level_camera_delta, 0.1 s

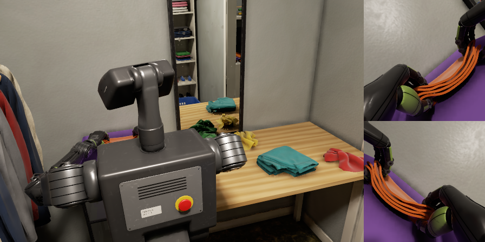R -277 656 1311, -35 75 56, -40 -66 64, 19, tips 15 30 124, 21 64 125, 4 64 125, -12 62 121, -27 64 109. L -434 655 1277, 8 75 65, -10 66 -75, 19, tips 15 -30 124, 21 -63 126, 4 -64 126, -12 -62 122, -28 -64 109. Base. Camera 1580, -2 40 92, 100 6 0

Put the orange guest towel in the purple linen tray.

R498497503500500500512t500493500i500507500m500507500r500509500l500509500 L501497504500500500512t500507500i500493500m500493500r500492500l501492500 B500500500
